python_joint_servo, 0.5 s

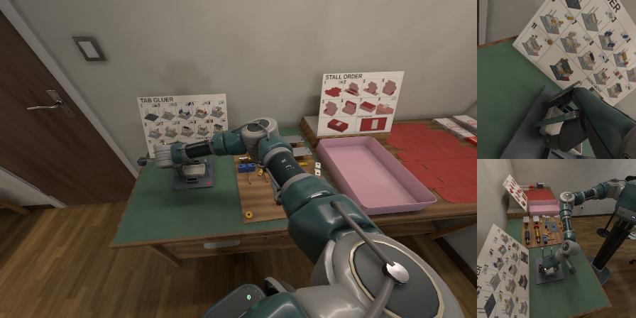R joints 79 20 -102 77 45 -75 92, 654 -63 39, -4 -7 -100, 91 -42 -1, 54, tips 15 11 125, 24 80 126, 7 80 125, -10 42 58, -22 41 53. Torso joints 698. Base. Head -30 47. Camera 124 -43 619, 59 -34 -73, -50 -86 0
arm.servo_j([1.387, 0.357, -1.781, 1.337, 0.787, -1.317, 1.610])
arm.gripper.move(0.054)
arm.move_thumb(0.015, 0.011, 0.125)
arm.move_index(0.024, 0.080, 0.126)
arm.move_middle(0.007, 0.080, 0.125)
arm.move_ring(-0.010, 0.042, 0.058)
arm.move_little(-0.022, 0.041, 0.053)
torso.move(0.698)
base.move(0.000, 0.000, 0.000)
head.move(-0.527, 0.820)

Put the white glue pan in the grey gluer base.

arm.servo_j([1.386, 0.357, -1.781, 1.334, 0.788, -1.315, 1.608])
arm.gripper.move(0.062)
arm.move_thumb(0.015, 0.007, 0.124)
arm.move_index(0.024, 0.085, 0.125)
arm.move_middle(0.007, 0.084, 0.125)
arm.move_ring(-0.010, 0.042, 0.059)
arm.move_little(-0.021, 0.041, 0.053)
